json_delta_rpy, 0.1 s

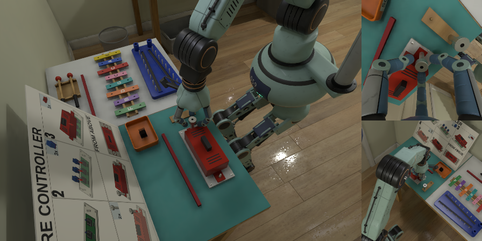R 412 179 868, 0 0 -100, -98 -21 0, 34, tips 0 -25 147, 22 13 146, -22 12 146. Camera 573 555 1420, -19 -56 -81, -94 33 -1

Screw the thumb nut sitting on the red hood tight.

{"arm": {"grip": 0.17}}
